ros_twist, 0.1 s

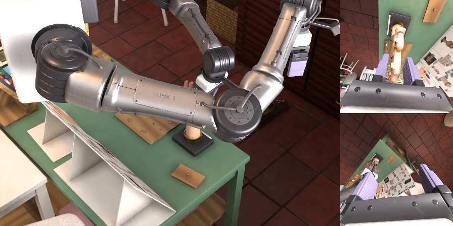R 590 -122 560, 0 0 -100, 0 -100 0, 94. L 429 102 263, -16 22 -96, -81 -59 -1, 34. Camera 157 -1083 1350, 9 71 -69, 99 -14 -2

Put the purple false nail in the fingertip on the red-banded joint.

right_twist: {linear: {x: 0.000, y: 0.000, z: 0.000}, angular: {x: 0.00, y: 0.00, z: 0.00}}
right_gripper: {position: 0.094}
left_twist: {linear: {x: 0.001, y: 0.004, z: 0.121}, angular: {x: -0.01, y: -0.04, z: 0.04}}
left_gripper: {position: 0.034}
